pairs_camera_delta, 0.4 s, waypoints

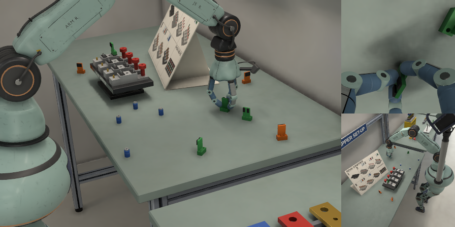R 171 -31 1665, 6 90 43, -64 37 -67, 13, tips 0 -8 141, 17 2 145, -18 5 146. Base. Camera 724, -6 -90 -43

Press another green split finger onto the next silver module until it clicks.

position x=+0 y=-4 z=-2 grip=-13 thumb thumb_x=+0 thumb_y=+1 thumb_z=-1 index index_x=-17 index_y=-2 index_z=-8 middle middle_x=+17 middle_y=-4 middle_z=-7 | base forward=+0 left=-1 turn_left=+0.0
